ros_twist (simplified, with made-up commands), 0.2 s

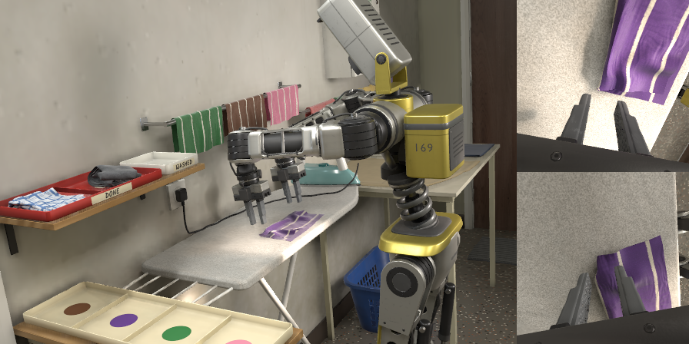R 477 -179 935, -15 -1 -99, -99 0 15, 30. L 479 48 934, -15 1 -99, -99 -1 15, 30. Base. Camera -519 1482 1513, 55 -80 -24, -84 -54 -10

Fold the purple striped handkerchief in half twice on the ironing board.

right_twist: {linear: {x: -0.030, y: -0.024, z: 0.056}, angular: {x: -0.02, y: -0.37, z: 0.00}}
right_gripper: {position: 0.030}
left_twist: {linear: {x: -0.028, y: 0.019, z: 0.060}, angular: {x: 0.01, y: -0.35, z: 0.00}}
left_gripper: {position: 0.030}
cmd_vel: {linear: {x: 0.000, y: 0.000}, angular: {z: 0.00}}
